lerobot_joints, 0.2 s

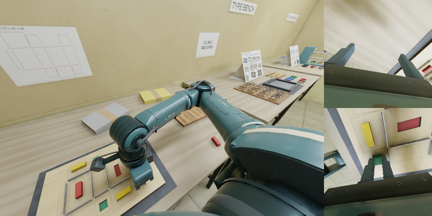R joints 86 32 -87 136 -92 93 15, 274 -82 40, 0 0 -100, 100 -4 0, 19. L joints 71 79 -52 118 -84 108 -124, 360 369 127, 0 0 -100, 30 -95 0, 110. Torso joints 326. Base. Head -34 35. Camera 102 -50 422, 68 -46 -57, -56 -83 0
{"right_j1.pos": 86.1, "right_j2.pos": 32.3, "right_j3.pos": -87.2, "right_j4.pos": 135.6, "right_j5.pos": -92.0, "right_j6.pos": 93.0, "right_j7.pos": 15.3, "right_grip.pos": 17, "left_j1.pos": 71.0, "left_j2.pos": 78.9, "left_j3.pos": -52.3, "left_j4.pos": 117.7, "left_j5.pos": -84.4, "left_j6.pos": 108.4, "left_j7.pos": -124.3, "left_grip.pos": 100, "t1.pos": 326.1, "forward.pos": 0.0, "left.pos": 0.0, "turn_left.pos": 0.0, "pan.pos": -34.3, "tilt.pos": 34.5}

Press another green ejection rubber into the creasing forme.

{"right_j1.pos": 85.4, "right_j2.pos": 32.2, "right_j3.pos": -88.0, "right_j4.pos": 135.6, "right_j5.pos": -93.2, "right_j6.pos": 92.7, "right_j7.pos": 15.4, "right_grip.pos": 0, "left_j1.pos": 71.0, "left_j2.pos": 78.8, "left_j3.pos": -52.4, "left_j4.pos": 117.6, "left_j5.pos": -84.5, "left_j6.pos": 108.4, "left_j7.pos": -124.3, "left_grip.pos": 100, "t1.pos": 326.0, "forward.pos": -0.1, "left.pos": -0.1, "turn_left.pos": 0.0, "pan.pos": -34.3, "tilt.pos": 34.5}
